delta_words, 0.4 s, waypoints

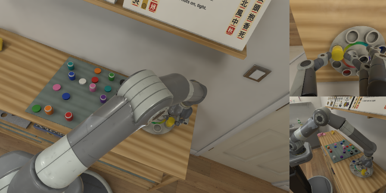R 312 840 423, -2 100 1, -92 -2 38, 36, tips 0 -31 176, 30 95 176, 0 28 178, -30 95 176. Base. Camera 926, 16 82 54, 98 -19 0

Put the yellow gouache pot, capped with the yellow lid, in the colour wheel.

R left 1 down 8 tipaway 0 close 15t500513497i500500500m500481494r500500500 B500500500
